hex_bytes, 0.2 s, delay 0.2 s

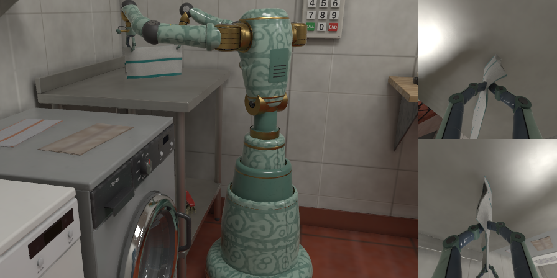R -145 178 1889, -26 94 -20, 59 0 -81, 0, tips 0 -6 93, 0 2 94. L -330 177 1767, 0 100 0, -65 0 76, 0, tips 0 6 94, 0 -3 94. Camera 1226, 0 31 95, 100 -1 0

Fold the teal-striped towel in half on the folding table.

800800800800800800FFF8008008008008008007FC8047FB800800800FFF800800800800800800
